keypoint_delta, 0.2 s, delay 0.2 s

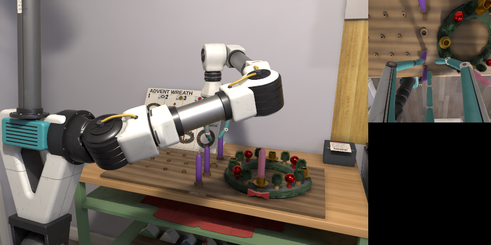R 101 349 1125, 1 100 -1, 60 -1 -80, 37, tips 0 -25 200, 22 12 199, -21 12 200. Base. Camera 1371, 0 25 97, 100 1 0

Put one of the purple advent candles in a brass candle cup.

R485528513498500507498501496i499500500m500500500 B500500500
